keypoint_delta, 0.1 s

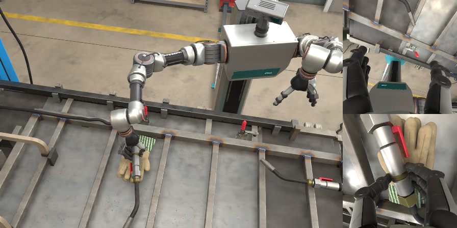R -118 1319 841, 24 96 -12, -95 26 18, 31, tips 0 -24 144, 23 19 146, 0 25 147, -23 31 148. L 533 1000 906, 0 100 0, -99 0 -15, 126, tips 0 76 145, 23 -74 147, 0 -74 147, -23 -74 147. Base. Camera 1385, 3 77 63, 100 -4 0

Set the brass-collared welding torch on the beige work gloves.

R500501500485504502514496498t500525489i500492498m500479492r500470490 L501500501 B500500500
